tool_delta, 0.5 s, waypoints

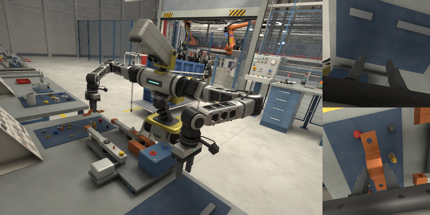R -408 462 1103, 0 100 0, 74 0 -67, 30. L 123 421 515, 0 100 0, -70 0 -71, 45. Base. Camera 588, 3 34 94, 99 -10 0

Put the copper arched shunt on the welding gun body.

R474693476500501503470 L500500500500500500500
